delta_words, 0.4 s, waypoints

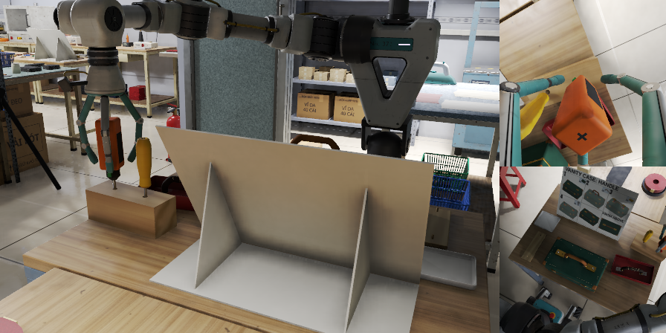R -291 309 931, 0 100 0, -19 0 98, 72, tips 0 -42 199, 36 21 200, -37 21 199. Camera 1222, 0 32 95, 100 -1 0

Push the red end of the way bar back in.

R left 9 down 14 away 2 ccw 16 open 1t500500500i500500500m500500500
